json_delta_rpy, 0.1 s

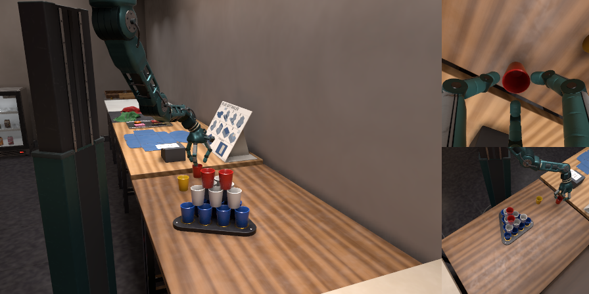R 172 501 862, 0 0 -100, -82 -58 0, 54, tips 0 -36 152, 31 18 152, -30 18 152. Base. Camera 621 -944 1352, -22 94 -27, 97 23 1

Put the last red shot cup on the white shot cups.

{"arm": {"position": {"x": 0.1, "y": -0.1, "z": -6.1}, "grip": 0.41}}
